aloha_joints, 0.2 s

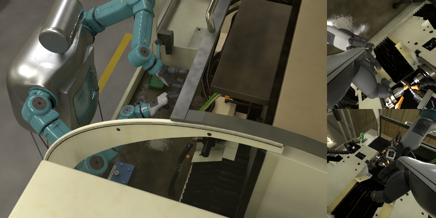R joints 70 25 -88 110 -47 -62 100, 562 38 249, 86 39 -34, 31 15 94, 39, tips 15 20 124, 21 74 126, 4 74 125. L joints 134 12 -106 97 71 -76 -88, 592 34 398, 100 5 0, 0 -1 100, 17, tips 17 -24 107, 17 -70 108, 6 -43 74. Torso joints 299. Base. Camera 810 -1057 1666, -17 58 -79, 96 29 0
[2.335, 0.202, -1.847, 1.698, 1.231, -1.332, -1.531, 0.18, 0.017, -0.024, 0.107, 0.017, -0.070, 0.108, 0.006, -0.043, 0.074, 1.221, 0.437, -1.540, 1.928, -0.814, -1.085, 1.742, 0.41, 0.015, 0.020, 0.124, 0.021, 0.074, 0.126, 0.004, 0.074, 0.125, 0.299, 0.000, 0.000, 0.000]

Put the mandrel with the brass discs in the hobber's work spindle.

done
